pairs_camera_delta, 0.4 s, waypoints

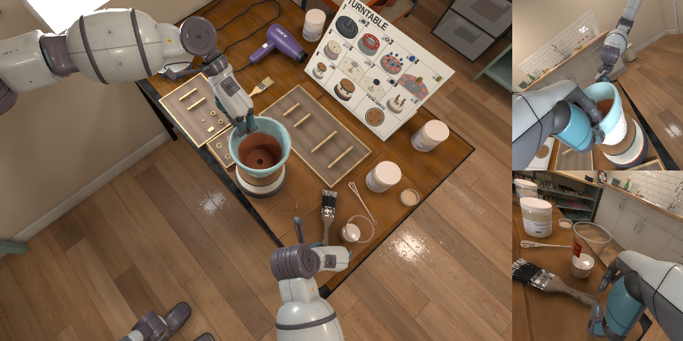R 216 249 881, 5 14 99, 98 17 -7, 16, tips 24 33 133, 26 83 135, 8 54 93. L -45 -121 788, 11 43 90, -69 -62 38, 0, tips 22 -48 152, 33 -68 154, 10 -67 154. Base. Camera 1695, -1 -34 -94

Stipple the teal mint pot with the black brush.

R: position x=+2 y=-3 z=+23 rotation rx=+0.2 ry=+0.1 rz=-0.1 grip=-1 thumb thumb_x=+0 thumb_y=+0 thumb_z=-1 index index_x=+0 index_y=+0 index_z=+0 middle middle_x=+0 middle_y=+0 middle_z=+0 | L: position x=+0 y=+0 z=+1 rotation rx=+0.1 ry=+0.0 rz=+0.1 thumb thumb_x=+1 thumb_y=-23 thumb_z=-9 index index_x=-2 index_y=+12 index_z=-5 middle middle_x=-2 middle_y=+12 middle_z=-6 | base forward=+0 left=+0 turn_left=+0.0
